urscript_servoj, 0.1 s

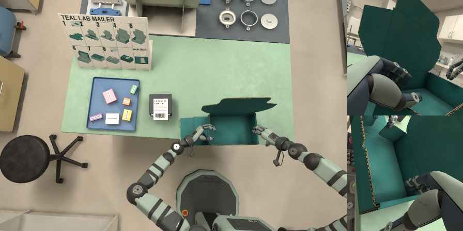R joints 143 26 24 115 8 -5 -50, 501 -115 956, 2 2 -100, 73 69 3, 81, tips 12 -11 103, 18 88 105, 3 89 105, -11 90 102. L joints 72 64 73 105 -26 -18 -39, 506 119 942, -1 -97 -22, -95 8 -31, 27, tips 14 -21 105, 17 -60 106, 4 -60 106, -10 -61 103. Torso joints 688. Base. Camera 404 333 1964, 18 0 -98, 6 -100 1
servoj([2.4910, 0.4535, 0.4253, 2.0086, 0.1345, -0.0902, -0.8650]) # right
rq_move(0) # right
set_thumb([0.012, -0.011, 0.103]) # right
set_index([0.018, 0.088, 0.105]) # right
set_middle([0.003, 0.089, 0.105]) # right
set_ring([-0.011, 0.090, 0.102]) # right
servoj([1.2553, 1.1130, 1.2698, 1.8269, -0.4596, -0.3080, -0.6783]) # left
rq_move(170) # left
set_thumb([0.014, -0.021, 0.105]) # left
set_index([0.017, -0.060, 0.106]) # left
set_middle([0.004, -0.060, 0.106]) # left
set_ring([-0.010, -0.061, 0.103]) # left
set_torso([0.688])
set_base([0.000, 0.000, 0.0000])

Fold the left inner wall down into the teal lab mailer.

servoj([2.3635, 0.3605, 0.4759, 1.7513, 0.0446, -0.3238, -1.0065]) # right
set_thumb([0.012, -0.010, 0.104]) # right
set_index([0.018, 0.089, 0.104]) # right
set_middle([0.003, 0.090, 0.105]) # right
servoj([1.4072, 1.2157, 1.2116, 1.8786, -0.3042, -0.3663, -0.9275]) # left
rq_move(5) # left
set_thumb([0.013, 0.010, 0.103]) # left
set_index([0.017, -0.086, 0.105]) # left
set_middle([0.004, -0.086, 0.106]) # left
set_ring([-0.011, -0.085, 0.103]) # left
set_base([0.000, 0.000, -0.0001])
